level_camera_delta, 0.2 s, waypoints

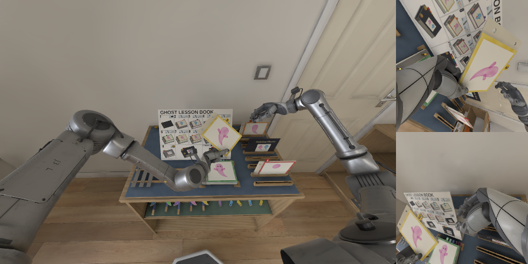R 287 396 542, -77 59 -26, -13 25 96, 16, tips 16 35 133, 25 66 135, 6 69 135, -11 69 132. L 126 478 404, 92 -7 38, 24 -65 -72, 0, tips 17 -43 134, 25 -59 135, 7 -57 136, -11 -46 60. Base. Head -12 41. Camera 1464, 0 67 75, 100 0 0

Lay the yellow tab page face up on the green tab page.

R524501530506500484497t500505499i500497500m500499500r500500500 L509503491489490491500t500481492i498509496m499510495r500500500 B500500500
